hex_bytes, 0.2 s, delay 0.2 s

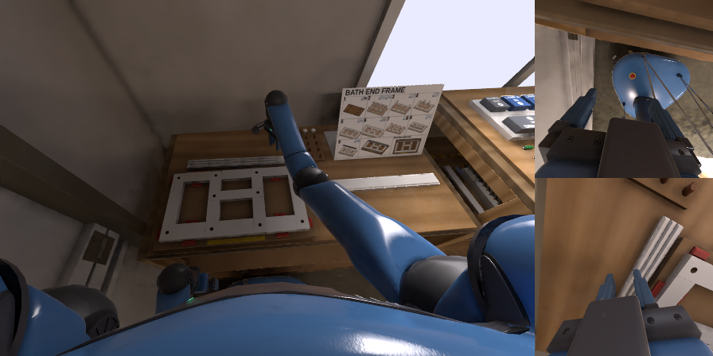R 37 620 596, 3 100 5, 62 2 -78, 34. L -230 758 57, 0 100 0, 100 0 8, 94. Base. Head -4 56. Camera 1502, 0 83 56, 100 0 0

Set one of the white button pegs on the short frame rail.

A4385885683A91B6D8A33800800800800800800000800800800800800
